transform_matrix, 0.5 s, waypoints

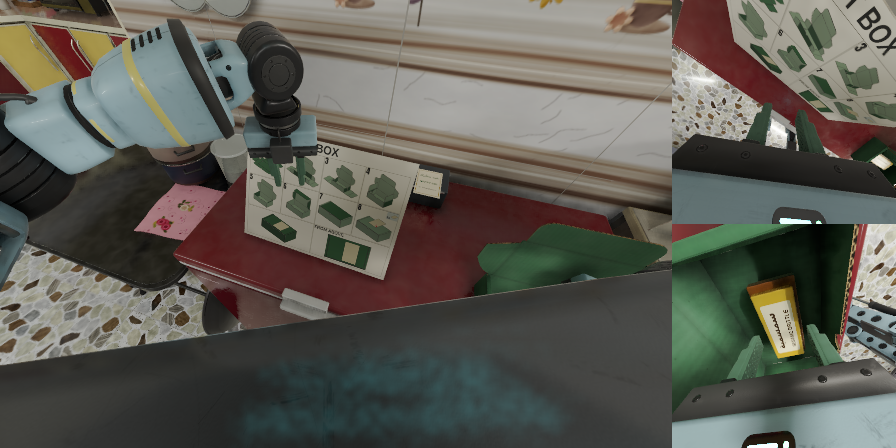R 200 -478 52, 10 20 -97, -90 43 0, 63. L 478 26 273, 7 2 -100, -5 -100 -2, 34. Base. Head -8 52. Camera 96 -11 607, 61 -9 -79, -14 -99 0
right matrix: -0.422 -0.901 0.097 0.200 -0.878 0.433 0.203 -0.478 -0.225 0.001 -0.974 0.052; gripper: 0.063
left matrix: 0.996 -0.054 0.067 0.478 -0.055 -0.998 0.018 0.026 0.066 -0.022 -0.998 0.273; gripper: 0.034
base: 0.000 0.000 0.000
head: -0.142 0.909

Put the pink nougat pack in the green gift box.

right matrix: -0.367 -0.925 0.094 0.200 -0.903 0.379 0.202 -0.476 -0.222 -0.011 -0.975 0.244
left matrix: 0.996 -0.054 0.067 0.478 -0.055 -0.998 0.018 0.026 0.066 -0.021 -0.998 0.273
